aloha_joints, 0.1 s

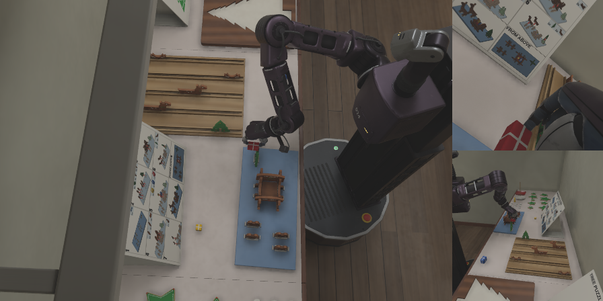R joints 116 21 -133 128 59 -75 139, 442 -78 135, 2 2 -100, 90 -43 1, 21, tips 13 16 104, 12 62 105, 5 38 53, -8 36 47, -18 35 43. Torso joints 655. Base. Camera 705 425 1485, -12 -35 -93, -95 30 0
[2.031, 0.363, -2.318, 2.243, 1.025, -1.301, 2.433, 0.26, 0.013, 0.016, 0.104, 0.012, 0.062, 0.105, 0.005, 0.038, 0.053, -0.008, 0.036, 0.047, -0.018, 0.035, 0.043, 0.655, 0.000, 0.000, 0.000]

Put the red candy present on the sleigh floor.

[2.050, 0.180, -2.277, 2.146, 1.138, -1.270, 2.468, 0.08, 0.014, 0.027, 0.102, 0.014, 0.052, 0.103, 0.005, 0.038, 0.053, -0.008, 0.036, 0.048, -0.018, 0.035, 0.043, 0.655, 0.000, 0.000, 0.000]
